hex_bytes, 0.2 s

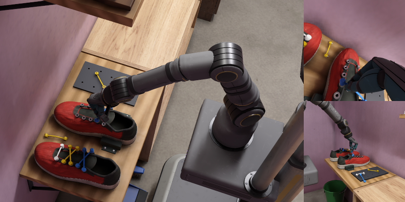R -17 1401 840, 13 98 -11, -77 17 61, 0, tips 14 33 106, 14 43 105, 6 37 54. Base. Camera 1515, 9 84 54, 99 -11 0

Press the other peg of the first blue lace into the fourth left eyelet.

7FB81C827800800800FFF800800800800800800800800800800800800
